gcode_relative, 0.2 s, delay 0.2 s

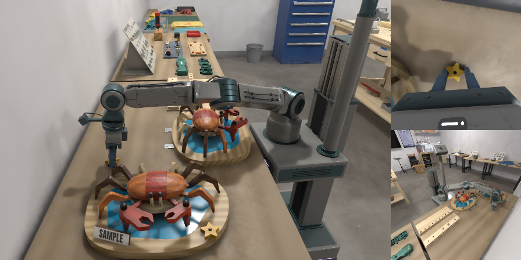R 760 223 17, 15 3 -99, 17 -99 0, 40. Base. Camera 594 1050 593, -12 -86 -50, -99 14 0

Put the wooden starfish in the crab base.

G91 G1 X-11.4 Y-5.7 Z21.5 A0.0 B0.0 C1.0 S33.7
